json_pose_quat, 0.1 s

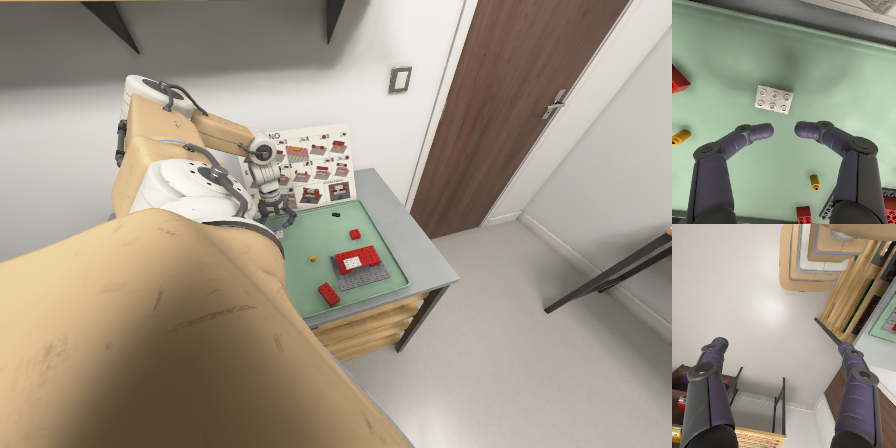R 282 -200 420, 0 0 -100, 0 100 0, 126, tips 0 -74 146, 0 74 147. L 175 615 46, 0 0 -100, 100 -4 0, 21, tips 0 19 130, 0 -18 130. Base. Head 58 46. Camera 59 71 614, 37 59 -72, 84 -54 0
{"right": {"position": [0.282, -0.200, 0.420], "rotation": [0.001, 0.000, -1.000, 0.000], "gripper": 0.126, "thumb": [0.000, -0.074, 0.146], "index": [0.000, 0.074, 0.147]}, "left": {"position": [0.175, 0.615, 0.046], "rotation": [0.001, -0.721, -0.693, 0.000], "gripper": 0.021, "thumb": [0.000, 0.019, 0.130], "index": [0.000, -0.018, 0.130]}, "base": [0.000, 0.000, 0.000], "head": [1.006, 0.800]}

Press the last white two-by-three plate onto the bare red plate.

{"left": {"position": [0.173, 0.620, 0.044], "rotation": [0.001, -0.624, -0.782, 0.001], "gripper": 0.022, "index": [0.000, -0.019, 0.130]}}
